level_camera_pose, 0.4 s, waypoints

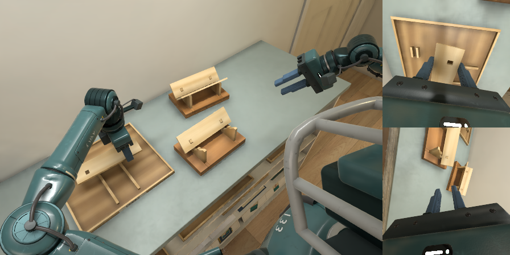R 254 482 574, -72 67 19, -65 -74 17, 26. L -221 603 443, 2 100 5, 54 3 -84, 57. Base. Camera 672, -2 75 66, 100 3 0
R564621394428567519435426517026 L445651361502600505554503416057 B500500500

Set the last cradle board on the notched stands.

L455640357512598515516513402047
